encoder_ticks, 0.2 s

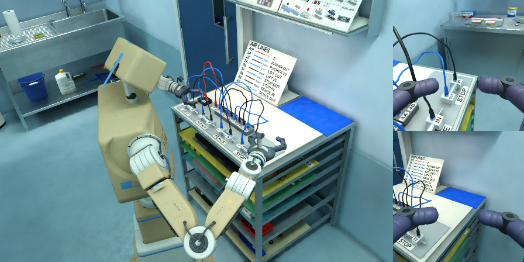R joints 27 54 -8 121 -41 1 164, 476 -203 374, 64 76 -8, 76 -65 0, 40, tips 0 -29 130, 0 28 131. L joints -46 53 47 132 -37 25 150, 327 302 280, 64 -75 -17, -76 -65 0, 40, tips 0 28 130, 0 -28 131. Torso joints 586. Base. Camera 52 -1157 1157, 13 80 -58, 97 -23 -10
2352,2658,1961,3426,1577,2057,3913,40,0,-29,130,0,28,131,1528,2649,2581,3554,1632,2333,3757,40,0,28,130,0,-28,131,586,0,0,2048

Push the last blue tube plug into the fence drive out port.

done
